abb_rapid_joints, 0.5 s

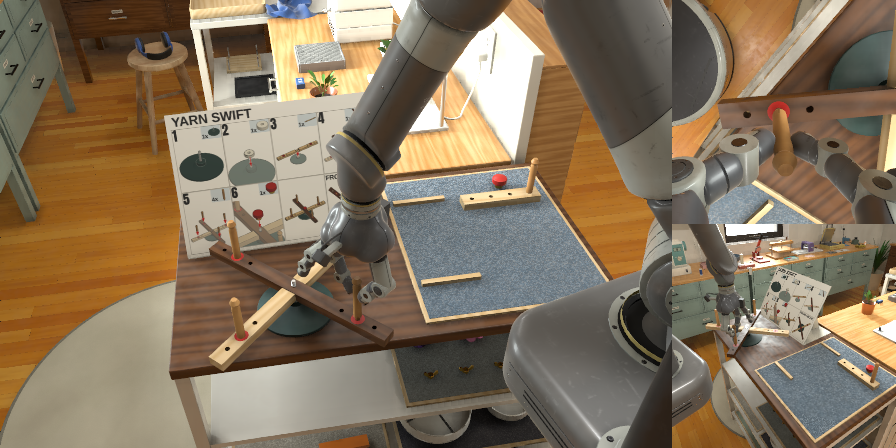R joints -41 28 -9 124 3 29 -8, 437 246 138, 5 3 -100, 90 42 6, 9, tips 0 -18 175, 30 98 175, 0 14 178, -30 98 175. Torso joints 856. Base. Camera -243 525 885, 73 -26 -64, -37 -93 -4
MoveAbsJ [-41.3,28.4,-9.3,124.2,3.0,28.8,-8.4], vmax, fine, tool0;
g_MoveTo 9.1;
Set_thumb [0.0,-18.4,175.1];
Set_index [30.3,98.3,175.2];
Set_middle [0.0,14.0,177.6];
Set_ring [-30.3,98.3,175.2];
Set_torso [855.5];
Set_base [0.0,0.0,0.0];

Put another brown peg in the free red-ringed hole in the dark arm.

MoveAbsJ [-40.8,29.6,-8.7,124.3,3.8,27.2,-8.4], vmax, fine, tool0;
g_MoveTo 0.0;
Set_thumb [0.0,-19.4,175.1];
Set_index [30.3,97.9,175.4];
Set_middle [0.0,13.0,177.6];
Set_ring [-30.3,98.0,175.3];
